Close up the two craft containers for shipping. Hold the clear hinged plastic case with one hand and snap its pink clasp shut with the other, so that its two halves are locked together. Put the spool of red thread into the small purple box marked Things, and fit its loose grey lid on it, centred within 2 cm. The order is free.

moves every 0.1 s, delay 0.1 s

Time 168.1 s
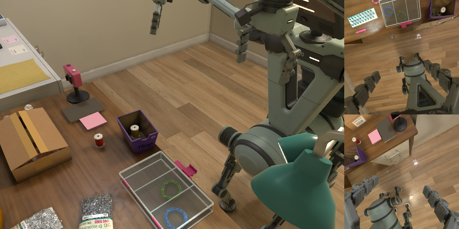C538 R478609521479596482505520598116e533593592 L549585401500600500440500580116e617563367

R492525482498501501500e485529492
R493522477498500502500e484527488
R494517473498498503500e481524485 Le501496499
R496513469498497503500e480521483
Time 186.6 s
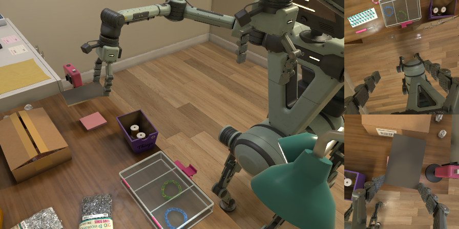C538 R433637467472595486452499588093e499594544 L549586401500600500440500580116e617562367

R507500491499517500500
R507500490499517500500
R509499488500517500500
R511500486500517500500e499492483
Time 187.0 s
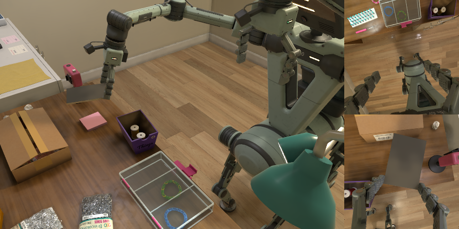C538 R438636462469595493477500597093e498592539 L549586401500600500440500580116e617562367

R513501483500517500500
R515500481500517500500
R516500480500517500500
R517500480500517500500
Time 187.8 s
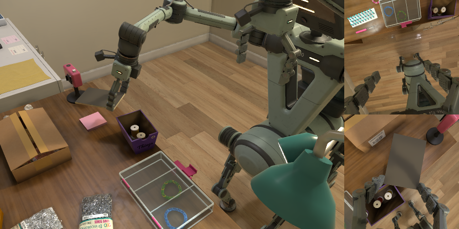C538 R451636445470595510531500595093e498587519 L549586401500600500440500580116e617563367

R517499480500517500500
R516499480500517500500
R516500480500517500500
R517501480500517500500
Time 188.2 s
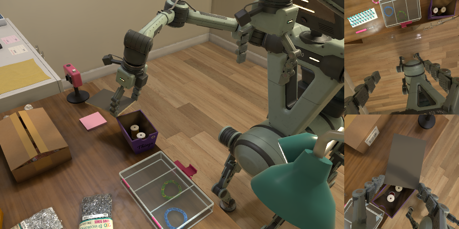C538 R459636436474595517556500583093e499587506 L549586401500600500440500580116e617563367

R517501480500517500500
R517501480500517500500
R517501480500516501500
R516500481500515501500e511495475
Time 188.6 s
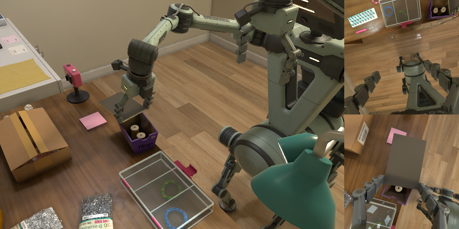C538 R466636427480595524576499565093e502587494 L549586401500600500440500580116e617563367

R512500486500512500500e510492481
R507499491499507500500e507494488
R503500496499503500500e503498495
Re500500498
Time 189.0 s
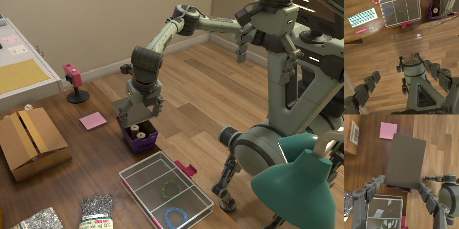C538 R472636421485595527587500550093e506585485 L549586401500600500440500580116e617563367

hold
hold
R501507496500501500500
R503513492
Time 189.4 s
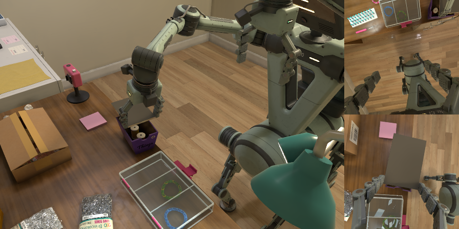C538 R472636420485595527587500549093e507585485 L549586401500600500440500580116e617563367

R504515490
R504514491
R502512494
R501511498
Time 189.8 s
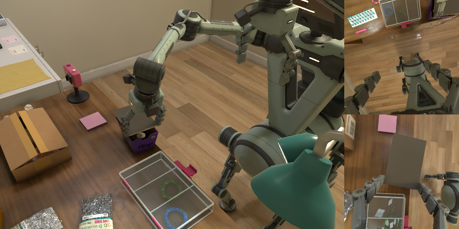C538 R473643416485595527588500548093e507588481 L549586401500600500440500580116e617563367

R500510500500501500500
R500509500
hold
hold
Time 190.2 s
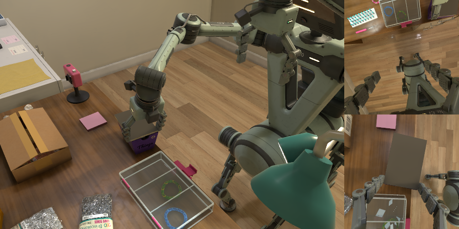C538 R473647416485595527588500548093e507590481 L549586401500600500440500580116e617563367

hold
R498504500
R497504500
R498504498
R500503497
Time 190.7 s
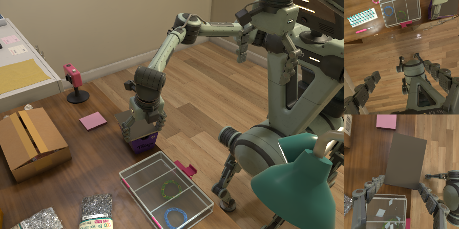C538 R473647416485595527588500548093e507590480 L549585401500600500440500580116e617563367

R502503498
R503503500
R502503502
R500503503
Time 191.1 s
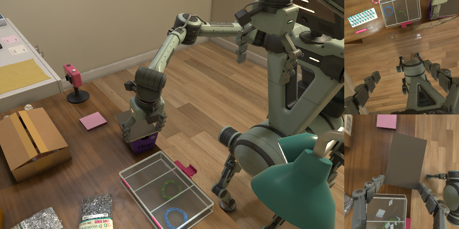C538 R474647416485595527588500548093e507590480 L549586401500600500440500580116e617563367

R498504502
R498504500
hold
hold
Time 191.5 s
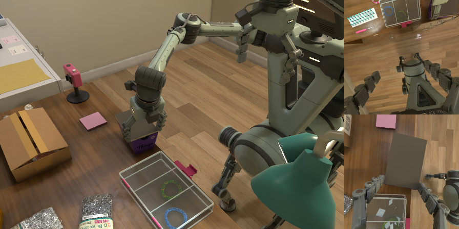C538 R474647416485595527588500548093e507590481 L549585401500600500440500580116e617563367

hold
R499503499 L494507498499500501460e502497501
R499502498500500500515 L488514496499500502460e504494502
L480522494498500503460e505491504
R500501499 L474529492497500504460e503490506
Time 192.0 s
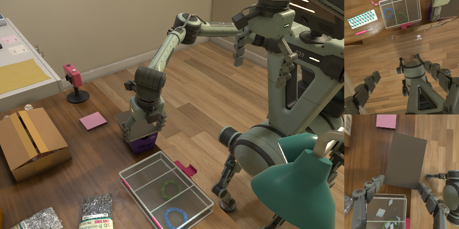C538 R473647416485595527588500548093e507590480 L547589401499600499440500580114e618562367

R500493499 L470534491496500505460e496498503
R500484498500500500490 L468536491496500506460e489508499
R501479493499500500460 L467537491496500506460e485513498
R501481487497501499460 L466537490496500506460e484514498
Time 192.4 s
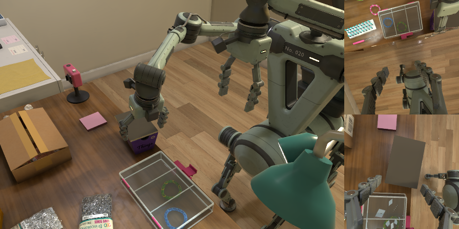C538 R473643415485595527588500547108e508589480 L534603397492599494440500580076e616561369

R501488484492503496460 L467538490496500507460
R501496482487504494460 L469538490495499507460
R501500479485505494460 L472540492496499506460
R501501475484506494470 L476543494497500505464
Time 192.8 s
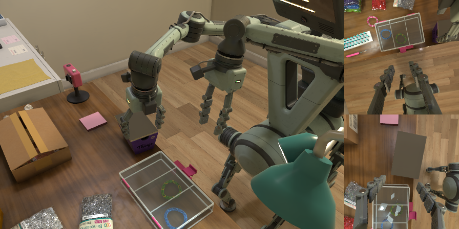C538 R474638408491598516590501544080e510587477 L520620392484598487440501580036e608567368

R501501473484506494500 L483545495
R501500475484506494500 L489542497e491516497
R501500479484505494500 L494532499e495511498
R502502482485505494500 L499521500
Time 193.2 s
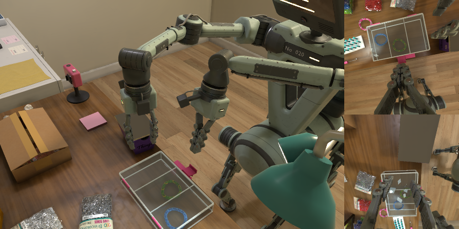C538 R474638397501600493594501535050e509590478 L512639390480597484440500580000e603575367

R503509480489504495500 L500510501
R506517476494502497500 L500503500
R506520481497501499500
R504518490
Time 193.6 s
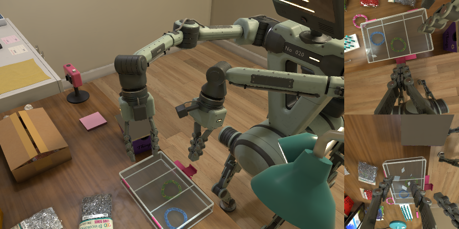C538 R476642388508597476595499530050e507595478 L511644390479597484439500580000e602578367

R501511497
hold
hold
hold
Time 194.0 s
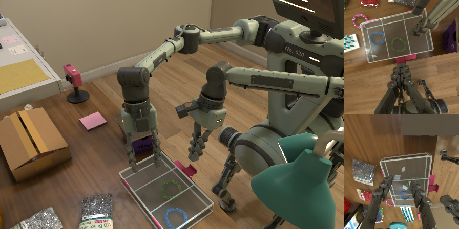C538 R477647385508597475596500529050e508598477 L511644390479597484440500580000e602578367

R500507499
R500513498500501500500
R500515498
R500512499 L500501500
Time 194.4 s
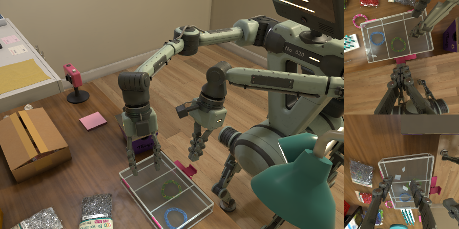C538 R477651385508597475596500529050e508599477 L511644390479597484440500580000e602578367

R500510500 L501506498
R499509500 L501511496500501500500
L501514496
L501515497
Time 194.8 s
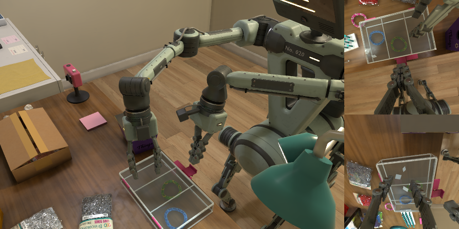C538 R477653384508596475596500529051e507601477 L512647389479597484440500580000e602579366

L501516499
L501515500
L500515500
L499514499
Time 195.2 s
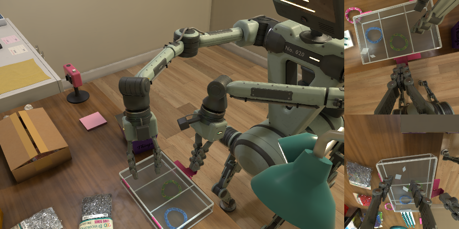C538 R477653384508596475596500529051e507601477 L512654389479597484440500580000e602582365

L498513499
L497511498
L497508498500501500500
L497507498
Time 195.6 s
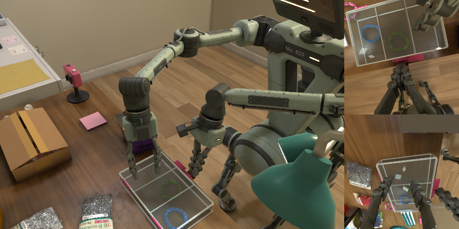C538 R477653384508596475596500529051e507601477 L512659388479597484440500580000e601584364

L496506497
L496505497
hold
hold
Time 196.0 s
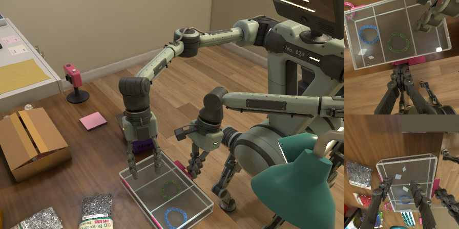C538 R477653384508596475596500529051e507601477 L510661387479597484441500581000e600586365

L504497502
R500505500501500500539 L510491506
R500497500 L514479506
R500487502 L516469504501500500540e515481498
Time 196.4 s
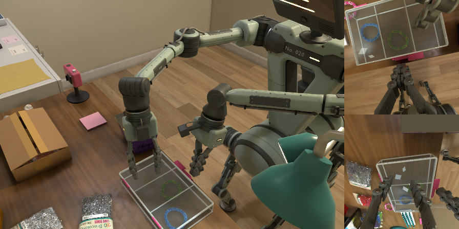C538 R477653384508597475596500529050e508601477 L513658389479597484441500581000e602585364

R499470508 L516462501501500500540
R498459515 L515458498500500499540
R498460521 L513460494500500499540
R499465525 L511465492500500499540
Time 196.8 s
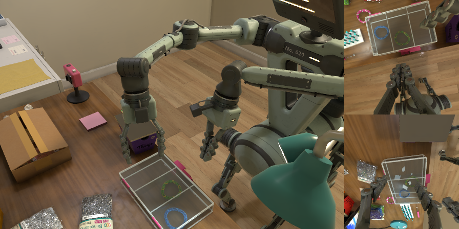C538 R477640389507597475596500529084e507595480 L520641389479597485441500581007e610576363

R499473522 L508474493500500500540
R500482515500500500500 L505483496500500500540
R500492507 L503492497500500499530
hold
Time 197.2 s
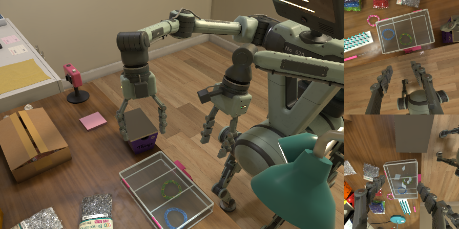C538 R476629397507597475596501528090e503589489 L524630386479597485441500581061e615573362

R500500500
hold
hold
hold
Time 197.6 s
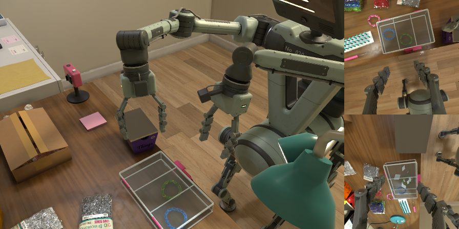C538 R476629398507597475596500528090e503589490 L524630386479597485441500581069e615572362

hold
hold
hold
hold
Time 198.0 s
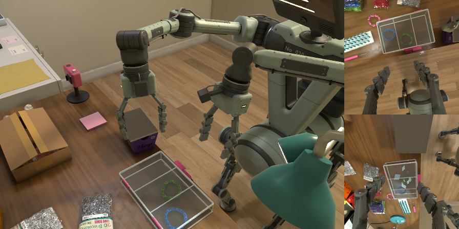C538 R476629398507597475596500528090e503589489 L524630386479597485441500581070e615572362

done
